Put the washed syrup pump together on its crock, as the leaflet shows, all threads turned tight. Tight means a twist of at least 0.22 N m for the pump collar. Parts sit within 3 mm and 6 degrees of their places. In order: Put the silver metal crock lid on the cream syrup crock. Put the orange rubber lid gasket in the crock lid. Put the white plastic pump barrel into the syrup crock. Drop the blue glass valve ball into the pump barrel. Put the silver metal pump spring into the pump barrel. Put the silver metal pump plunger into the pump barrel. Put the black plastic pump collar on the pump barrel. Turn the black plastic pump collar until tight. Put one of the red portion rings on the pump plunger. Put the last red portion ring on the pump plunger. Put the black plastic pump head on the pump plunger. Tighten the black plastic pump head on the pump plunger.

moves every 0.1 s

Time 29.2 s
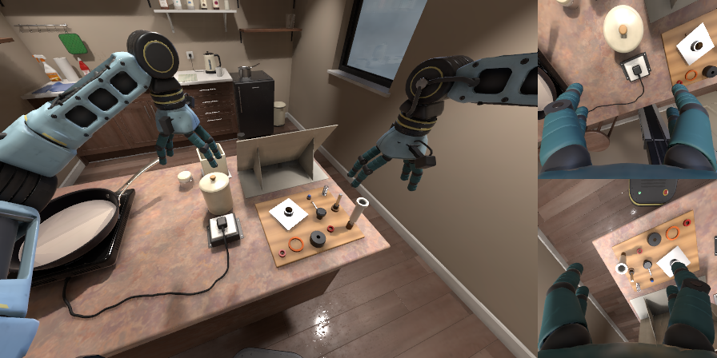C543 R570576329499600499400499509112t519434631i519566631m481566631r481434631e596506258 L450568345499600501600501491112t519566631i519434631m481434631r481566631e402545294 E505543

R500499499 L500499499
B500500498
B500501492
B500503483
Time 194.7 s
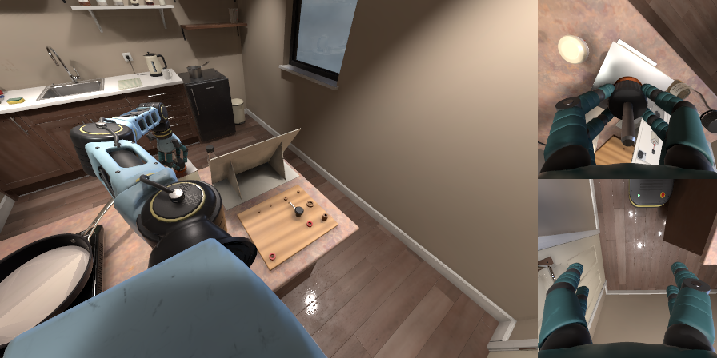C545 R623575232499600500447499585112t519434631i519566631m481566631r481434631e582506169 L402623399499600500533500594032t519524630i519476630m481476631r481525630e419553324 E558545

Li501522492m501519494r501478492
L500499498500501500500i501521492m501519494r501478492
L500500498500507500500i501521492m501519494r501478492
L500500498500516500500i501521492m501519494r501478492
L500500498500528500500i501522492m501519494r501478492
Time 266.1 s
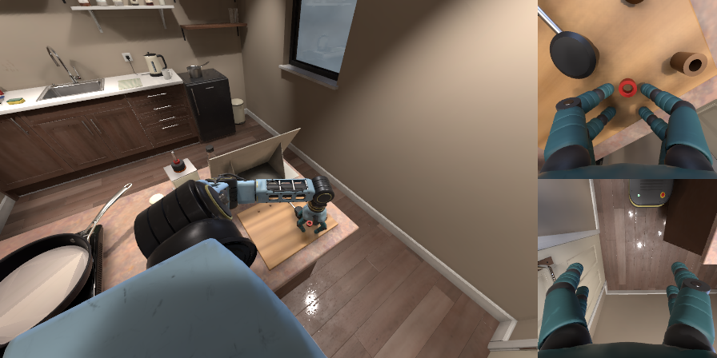C545 R623575232499600500447499585112t519434631i519566631m481566631r481434631e581505169 L542661343499600502599501487033t519524631i519475631m481476631r481524631e465598332 E558545

Lt500498500i500502500m500502500r500498500
Lt500496499i500506499m500506499r500494499
Lt500502501i500498501m500498501r500502501
Lm500498501r500503501
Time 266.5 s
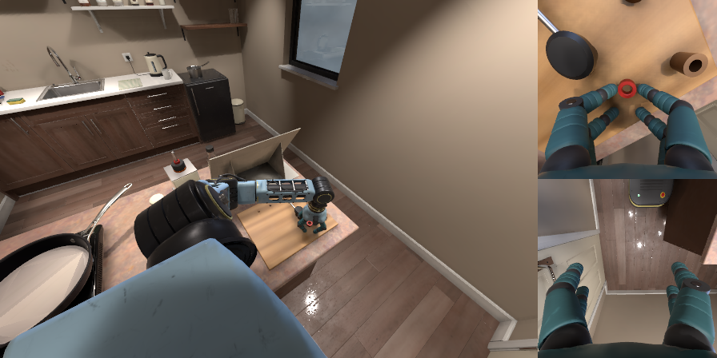C545 R623575232499600500447499585112t519434631i519566631m481566631r481434631e581505169 L542661343499600502599501487024t519520630i519480630m481480630r481520630e465598332 E558545

Lt500503501r500504501
Lt500503501r500504501
Lt500497501i500504501m500504501r500498501
Lr500497501
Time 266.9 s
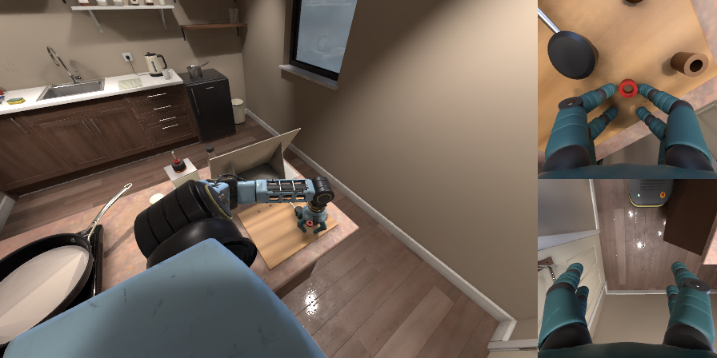C545 R623575232499600500447499585112t519434631i519566631m481566631r481434631e582505169 L542661343499600502599501487026t519521631i519479631m481479631r481521631e466598333 E558545

Lt500496500r500496500
Lt500494500i500506500m500506500r500495500
Lt500494500i500506500r500495500
Lt500499499i500501499m500507499r500495500
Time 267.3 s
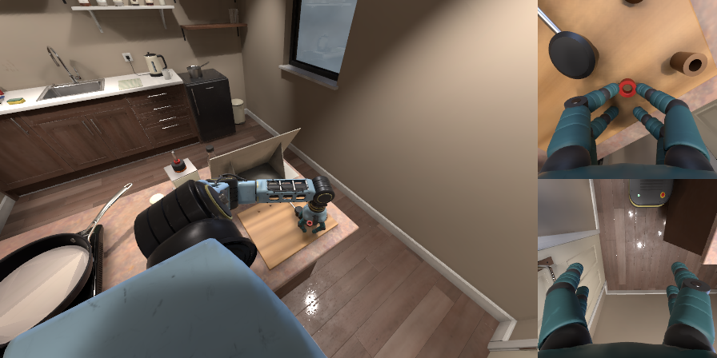C545 R623575232499600500447499585112t519434631i519566631m481566631r481434631e582505169 L542661343499600502599501487020t519518632i519482632m481480632r481516631e466598333 E558545

Lt500500499i500501499m500508499r500495500
Lm500507499r500495500
Lr500495500
Lm500506500r500495500
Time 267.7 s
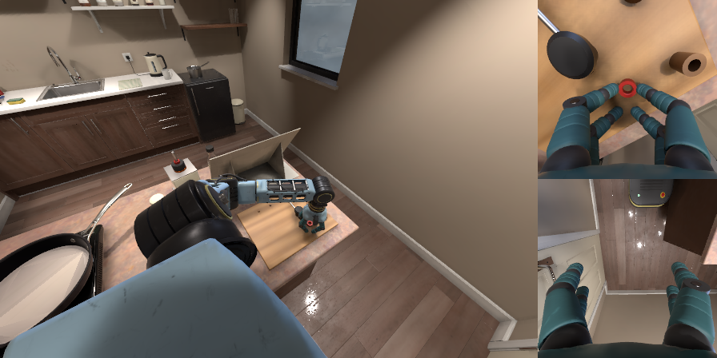C545 R623575232499600500447499585112t519434631i519566631m481566631r481434631e581505169 L542661343499600502599501487021t519519631i519481631m481487631r481512631e466598333 E558545

Lm500506500r500494500
Lm500505500r500494500
L497500500m500506500r500494500
L497498500t500498499i500503499m500502499r500496498
